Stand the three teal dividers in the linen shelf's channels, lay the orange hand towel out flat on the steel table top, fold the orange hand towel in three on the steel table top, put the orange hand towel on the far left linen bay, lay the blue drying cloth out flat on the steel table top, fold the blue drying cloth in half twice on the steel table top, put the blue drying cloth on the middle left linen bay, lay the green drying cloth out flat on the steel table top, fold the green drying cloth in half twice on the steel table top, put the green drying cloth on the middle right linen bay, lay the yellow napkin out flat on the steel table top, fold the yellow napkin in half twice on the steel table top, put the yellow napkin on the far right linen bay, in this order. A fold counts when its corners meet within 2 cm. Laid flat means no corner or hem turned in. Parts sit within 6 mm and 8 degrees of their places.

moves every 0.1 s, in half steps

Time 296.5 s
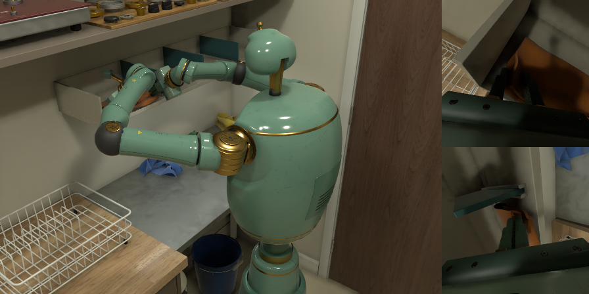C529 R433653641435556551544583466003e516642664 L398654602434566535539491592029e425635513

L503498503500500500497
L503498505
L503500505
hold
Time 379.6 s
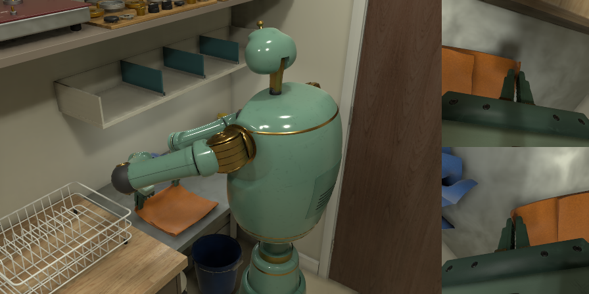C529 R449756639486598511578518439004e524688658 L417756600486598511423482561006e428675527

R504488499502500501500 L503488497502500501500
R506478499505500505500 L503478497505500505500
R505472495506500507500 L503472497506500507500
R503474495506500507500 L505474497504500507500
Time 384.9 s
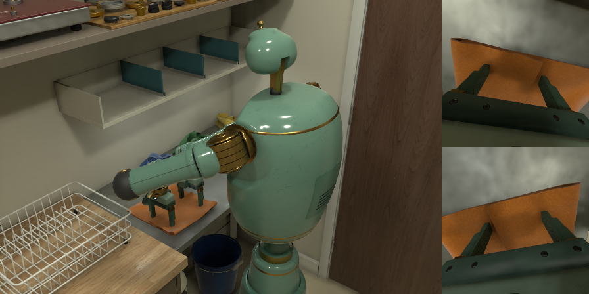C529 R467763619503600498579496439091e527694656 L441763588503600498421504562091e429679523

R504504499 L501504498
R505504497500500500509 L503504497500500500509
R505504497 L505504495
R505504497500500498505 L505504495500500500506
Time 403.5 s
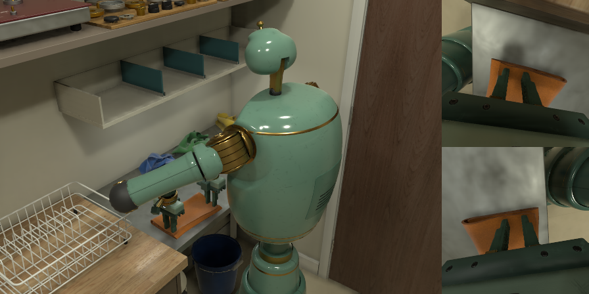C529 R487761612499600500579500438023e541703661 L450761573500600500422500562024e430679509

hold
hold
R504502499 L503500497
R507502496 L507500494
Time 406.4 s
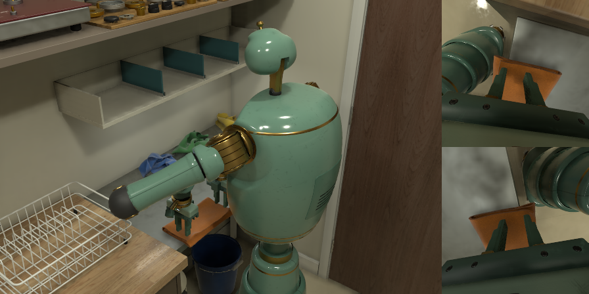C529 R497756604499600501579502439031e542703662 L463756563498600502421498562032e431679501

R499466496507500511500 L505464503506500509500
R499472496506500509500 L504470501506500509500
R499478496506500507500 L504480501506500507500
L502490501
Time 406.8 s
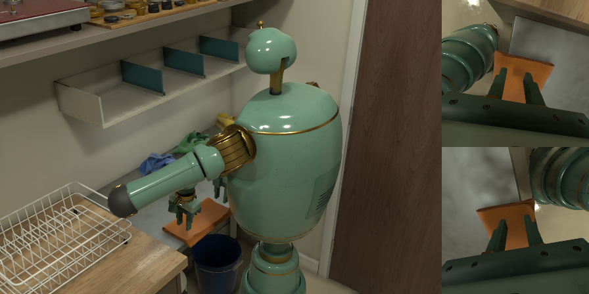C529 R497750603491599506578511439031e540700662 L464750563492599507422489562032e431677500

R500496498502500501505 L502496500500500502505
R500500500500500500500
hold
R502500500500500500497 L500500500500500498497
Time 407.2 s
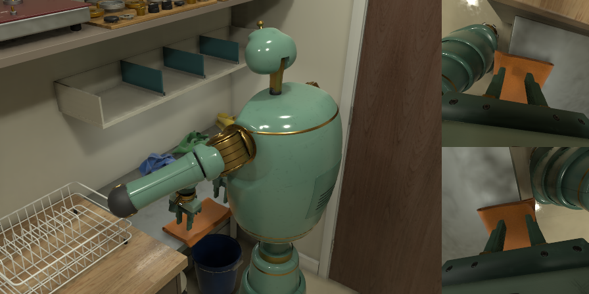C529 R497750604491599506578511439035e539700662 L464750563492599507422489562035e431677500

hold
R500498500
hold
hold
hold
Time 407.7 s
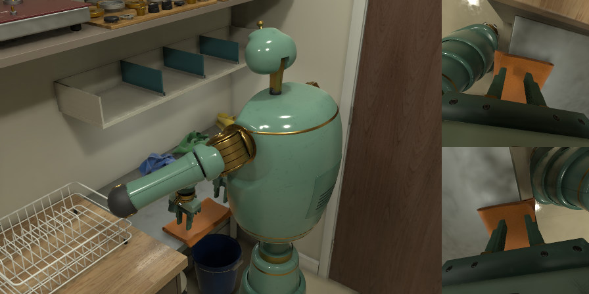C529 R497749603491599506578511439033e539700662 L464750563492599507422490562034e431677500

B493500500
B480500500
L505498497 B467500500
B455500499
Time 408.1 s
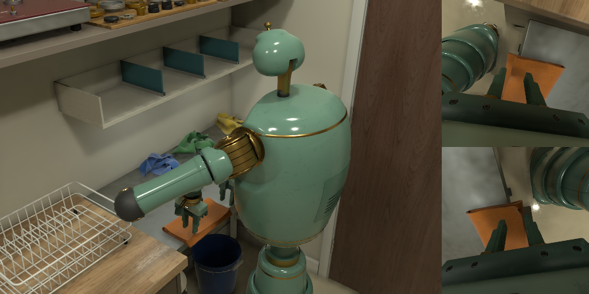C529 R505749597491599506578511439033e545700657 L472750557492600506422490562034e437677495

B446500499
B441500499
B440500499
B440500499
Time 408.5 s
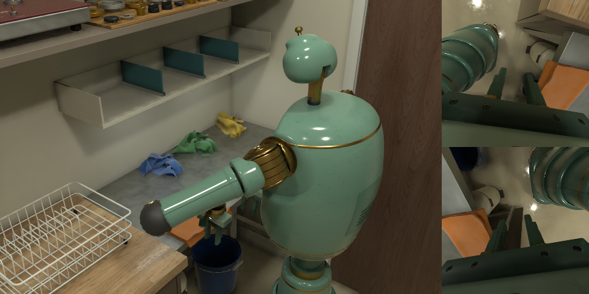C529 R525749582491599507578511439033e565700642 L492750542492599507422490562034e456677481

B445500500
B453500500
B464500500
B477500500
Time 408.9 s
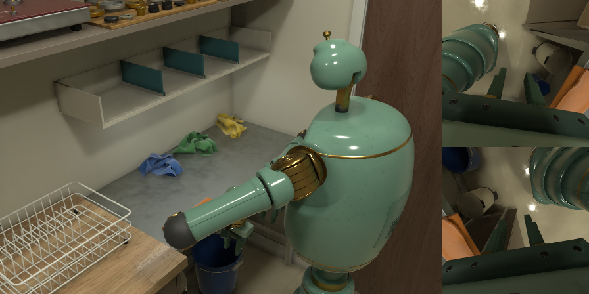C529 R539749571491599507578511439033e581700629 L506749531492599507422489562034e472677468

hold
hold
R495502503500500500505 L495502503500500500505
R489502507503500505500 L492502508503500505500
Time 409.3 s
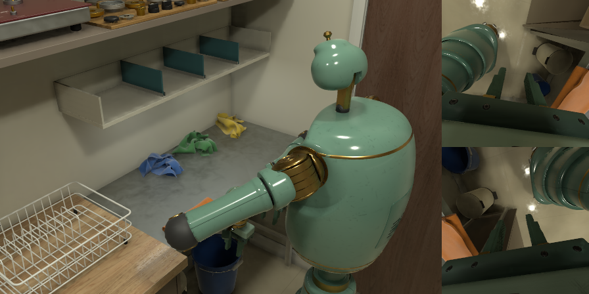C529 R540750570491599507578512439038e583700628 L507750530492599507422489562039e474677467

R483504513509500510500 L486504516509500510500
R469508522512500514500 L474508527512500515500
R454510530515500519504 L465512534515500519504
R447512536519500524500 L460512537519500524500
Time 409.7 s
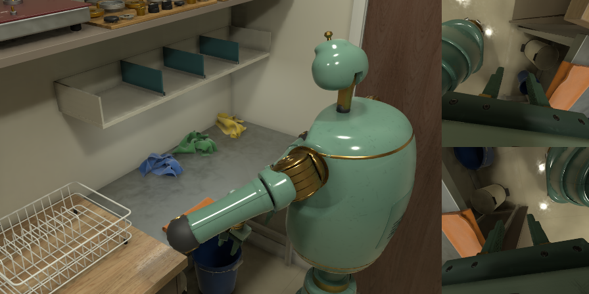C529 R532752575479596516576527441042e583701627 L501752536479597516424474560043e475679468

R450514538521500526505 L459512540522498528504
R453514535522500528500 L460512537523498527500
R457512532522500528500 L463512532523500527503
R462512528522498528500 L468512529522500528500
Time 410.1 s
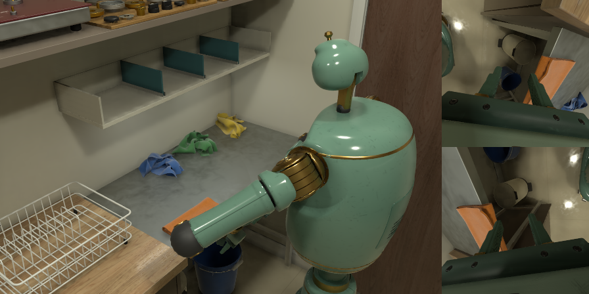C529 R522755583461587531568550447047e583702626 L492755544460586531432450553050e477684468

R469514522522500528500 L473512525522500528500
R476514519522500528500 L478512520522500528500
R481512515522500529503 L481512515523500527500
R486510512522500529500 L483512513523500527500e515526502
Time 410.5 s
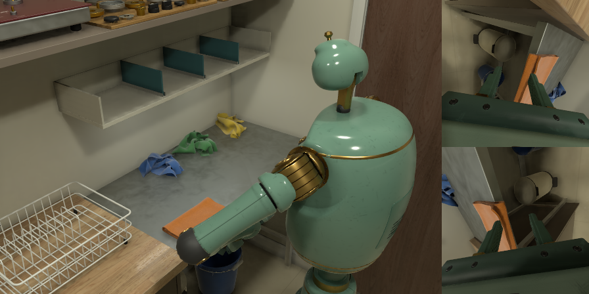C529 R517758586446573542557568455051e583704624 L487757548446573542442432545050e480690468

R488510511523500527500 L484514510522500528504e516526504
R488512511522500528500 L486512510522500528500e519530503
R488512509522498528500 L488510509522500529500e522530505
R486510512522500528500 L488510509522500528500e521530509
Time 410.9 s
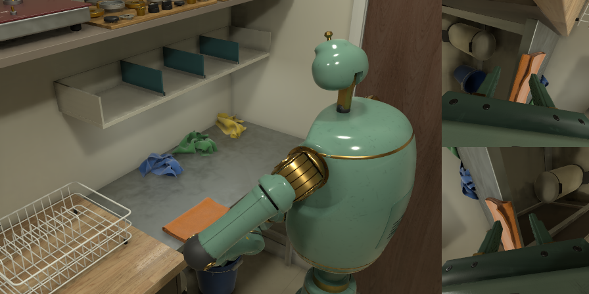C529 R513760589432550554539587470050e584707620 L483760550431550553461413531054e484696470

R485510512522500528504 L485512512523502527500
R481512515521500526500 L482512517523502527500
R476510519521500526500 L479508522521500526500
R471508524519500524497 L472506526518500522503
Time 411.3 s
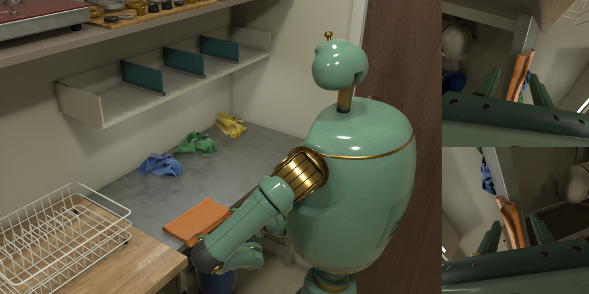C529 R509763593424526560521597484054e583710613 L479763554424526559479404516054e489703473

R466506529515498519500e478498479 L466506527515500519500
R463504532509498510500e475488490 L462502530509500512500
R461500533e475484500 L460500531503500503495
R467498525 L468498527
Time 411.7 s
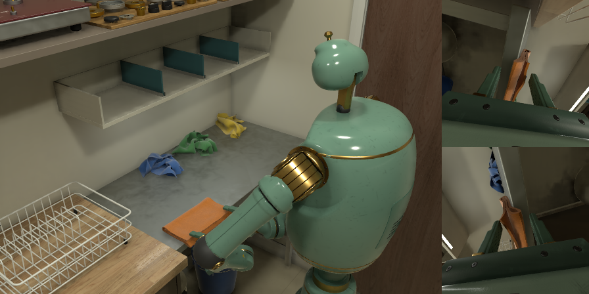C529 R501764599422517560513599490051e578709610 L471763560422517561486401510053e490705479

R476498519 L478498520498500500500
R488498511 L488498509
L497500503
hold
hold
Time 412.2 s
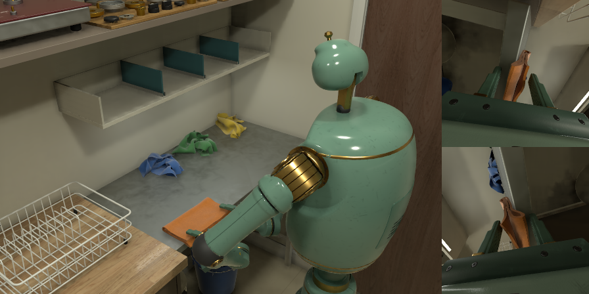C529 R498763601422518560514598489051e576707611 L468763563422517561487402511052e489704481

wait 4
R501500498 L501498498
R503500497
hold
hold
hold
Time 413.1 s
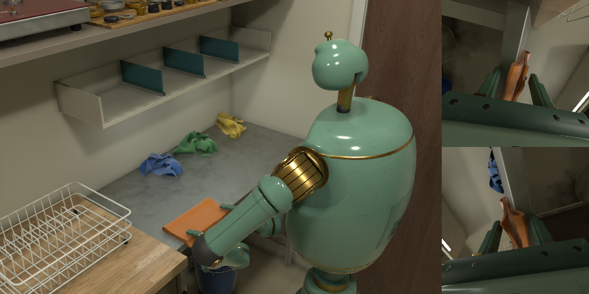C529 R498763601422518560514598489051e576707611 L468763562422517561487402511052e489704481

R500496500500500500503 L502496500500500498503
R498490500500500498496 L502492500500500498496
R498486500 L500488500500500498500e490490501
R500486500497500497492 L498484500497500497494
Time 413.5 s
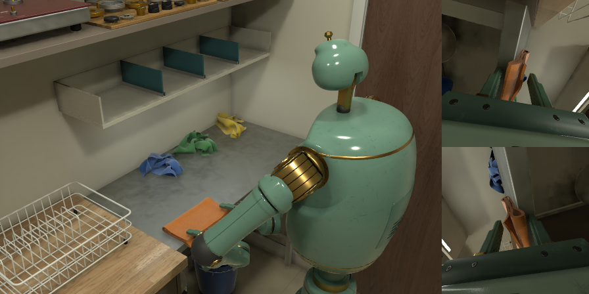C529 R498762601422519560515598489048e576707612 L468762562423519560485402511048e488703481

R500486500494500493500 L498484500494500493500
R500486502491502488496 L498486500491500490497
R499490502485502483500 L498490500485500483500
R496494501482500478496e491470531 L496492501481500476496
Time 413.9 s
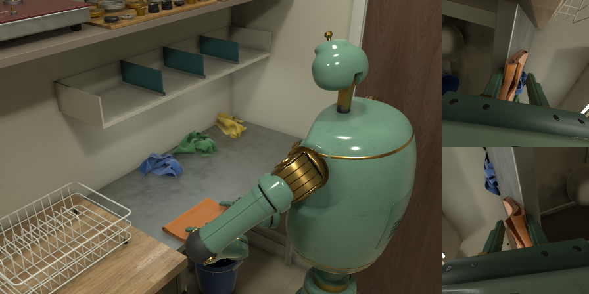C529 R498759601424527560522596483041e576704617 L468759563424527559479404517041e484698479

R496494501479500474500e488464532 L497492503479500474500
R497494503479500474497 L497492503479500474497
R499494502479500474500 L499492502479500474500
R500494502479500474497 L498492500479500474497
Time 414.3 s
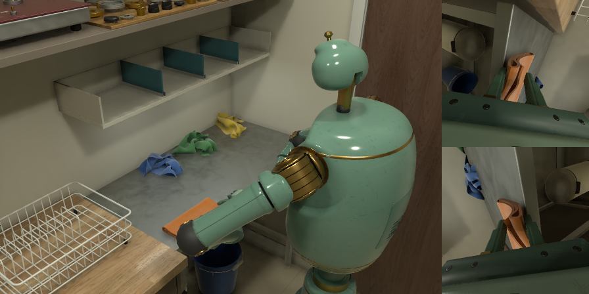C529 R497758602433552553541585468034e574697624 L467758563433552552459415532034e479691478

R500494500481500476500 L500494500481500476500e479464507
R500492500484500479497 L500494500484500479500e482466511
R500494500485500483500 L500494500487500483500
R500496500489500488500 L502496500491500488500
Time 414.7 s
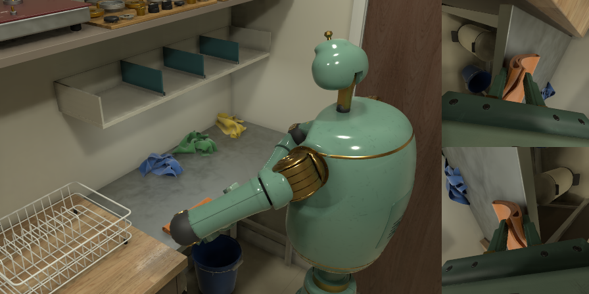C529 R497757602442567546553574459028e573692627 L467757563441567546448426541031e475684480

L502496500494500493500
R500498500500500498500 L500498500498500499503
hold
R500498500500500500505 L500498500500500500496
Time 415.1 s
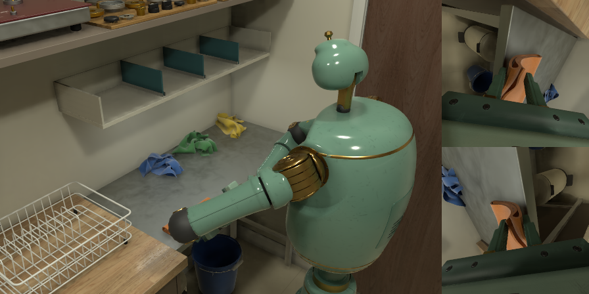C529 R497757602445571544556571456028e573691628 L467756563444571543444429544034e474683480

hold
R502498500500500500496
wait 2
R500500500
R500500500500500500490 L502500500500500500495
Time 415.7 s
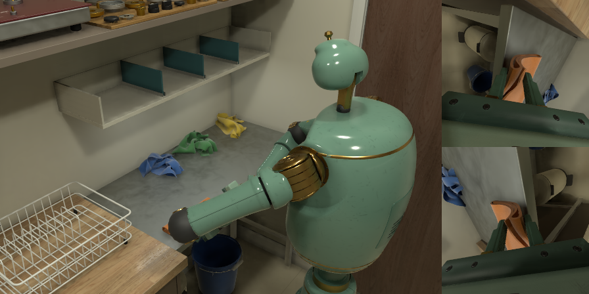C529 R497757602445571543556570456033e573691628 L467756563445571543444430544030e474683480

R501502498 L501502498
R503502497500500500493 L503502497500500500495
R505502497 L503502497
R503502497500500500496 L503502497500500500494
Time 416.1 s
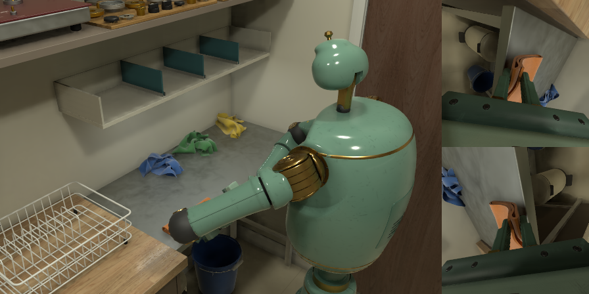C529 R497757602445571543556570456018e573691628 L467757563445571543444430544020e474683480

R504504499 L503504497
R503502497500500500495 L505504497500500500495
R503502497 L505504497
R501502498
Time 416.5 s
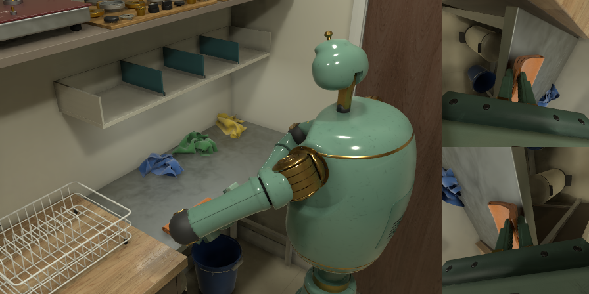C529 R498758601445571543556570456011e573692627 L468758562445571543444430544011e475684479

L502502500
hold
R502500500
R502500500500500500503 L501498498500500500503
